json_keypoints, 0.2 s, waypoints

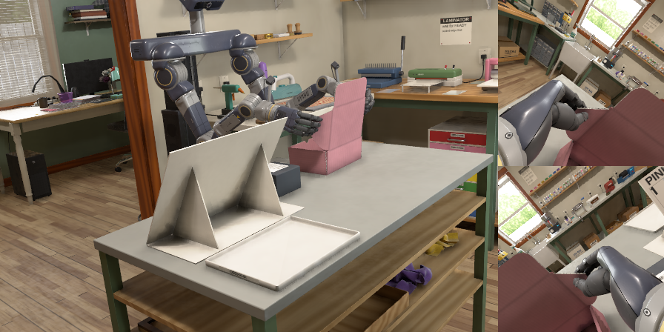R 667 -103 1046, 59 73 -34, 78 -63 0, 0, tips 17 39 124, 23 51 125, 5 51 124, -13 50 121, -27 51 109. L 665 208 1048, 60 -72 -35, -77 -64 0, 0, tips 15 -39 124, 20 -51 125, 4 -51 125, -12 -50 122, -28 -50 109. Base. Camera 1645 -1496 1385, -66 70 -27, 74 66 -9
{"right": {"points": [596.3, -190.8, 1087.3, 659.2, -96.7, 1046.1, 674.8, -109.3, 1046.0], "thumb": [16.7, 39.1, 123.8], "index": [23.2, 51.4, 124.9], "middle": [5.2, 50.9, 124.3], "ring": [-12.6, 50.0, 121.2], "little": [-27.4, 50.8, 108.9]}, "left": {"points": [592.3, 293.9, 1089.5, 656.8, 201.3, 1047.5, 672.2, 214.1, 1047.6], "thumb": [15.5, -39.1, 123.8], "index": [20.4, -51.1, 125.5], "middle": [3.7, -51.0, 124.6], "ring": [-12.2, -50.1, 122.1], "little": [-27.6, -49.7, 109.2]}, "base": [0.0, 0.0, 0.000]}

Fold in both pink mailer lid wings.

{"right": {"points": [567.7, -164.1, 1087.4, 649.7, -85.8, 1046.8, 662.2, -101.6, 1046.6], "thumb": [18.2, 69.6, 108.6], "index": [19.2, 35.0, 116.7], "middle": [5.1, 43.9, 120.7], "ring": [-11.7, 46.3, 119.8], "little": [-27.9, 49.9, 109.2]}, "left": {"points": [565.0, 265.9, 1088.2, 647.8, 189.1, 1046.6, 660.0, 204.9, 1046.5], "thumb": [18.4, -69.6, 108.6], "index": [19.3, -31.8, 116.4], "middle": [4.5, -44.4, 120.5], "ring": [-11.6, -44.1, 119.9], "little": [-27.3, -49.0, 108.9]}, "base": [0.1, -0.1, 0.000]}
